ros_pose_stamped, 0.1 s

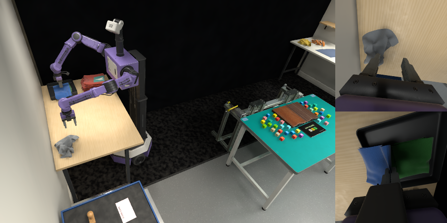R 523 -380 900, 0 0 -100, -12 -99 0, 6. L 610 289 981, 0 0 -100, -99 12 0, 60. Base. Camera 761 1651 2219, -47 -60 -65, -83 56 8
right_pose: {position: {x: 0.5228, y: -0.3805, z: 0.8997}, orientation: {x: 0.998, y: -0.061, z: 0.000, w: 0.000}}
right_gripper: {position: 0.0063}
left_pose: {position: {x: 0.6098, y: 0.2887, z: 0.9809}, orientation: {x: 0.664, y: -0.748, z: 0.002, w: 0.001}}
left_gripper: {position: 0.0600}
base: {forward: 0.0000, left: 0.0000, turn_left: 0.000}

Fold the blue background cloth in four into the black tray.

right_pose: {position: {x: 0.5194, y: -0.4141, z: 0.8886}, orientation: {x: 0.998, y: -0.061, z: 0.001, w: -0.014}}
right_gripper: {position: 0.0023}
